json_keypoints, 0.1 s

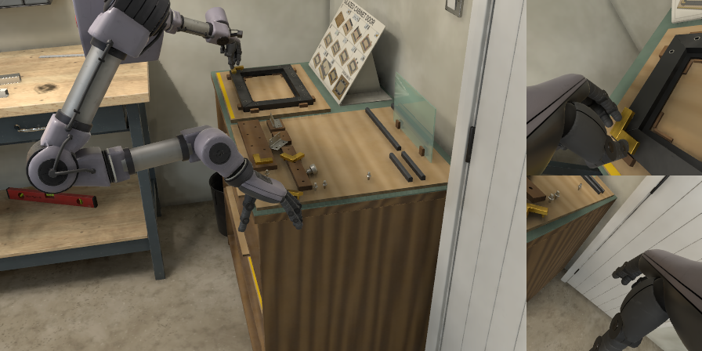R 256 -317 93, -1 -10 -100, 100 5 -2, 96, tips 15 -12 123, 26 105 124, 5 106 125, -16 106 122, -40 102 103. L 335 775 69, -1 0 -100, -47 -88 0, 27, tips 15 -27 124, 22 -69 125, 5 -69 125, -11 -40 65, -27 -38 59. Base. Camera 76 -1375 843, 14 85 -51, 98 -18 -4
{"right": {"points": [257.2, -306.0, 212.2, 197.8, -320.2, 93.8, 313.7, -314.7, 91.8], "thumb": [15.0, -12.0, 123.1], "index": [25.9, 105.4, 124.4], "middle": [5.0, 106.2, 125.3], "ring": [-16.1, 106.2, 121.7], "little": [-39.7, 102.0, 103.2]}, "left": {"points": [336.1, 774.5, 189.1, 323.8, 754.1, 69.2, 345.9, 795.8, 69.1], "thumb": [15.2, -26.8, 123.6], "index": [22.4, -68.9, 125.1], "middle": [5.0, -69.1, 124.8], "ring": [-11.3, -40.0, 65.2], "little": [-27.0, -37.5, 58.6]}, "base": [0.0, 0.0, 0.000]}

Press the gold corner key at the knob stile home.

{"right": {"points": [258.0, -306.1, 212.5, 198.8, -320.5, 94.0, 314.7, -315.0, 92.2]}, "left": {"points": [339.5, 775.5, 190.1, 324.8, 761.4, 70.2, 353.5, 789.7, 70.1], "thumb": [16.2, -33.8, 122.6], "index": [22.4, -63.9, 124.1], "middle": [5.0, -65.1, 123.8], "ring": [-11.3, -40.0, 64.2], "little": [-27.0, -37.5, 57.6]}, "base": [0.1, -0.3, 0.000]}
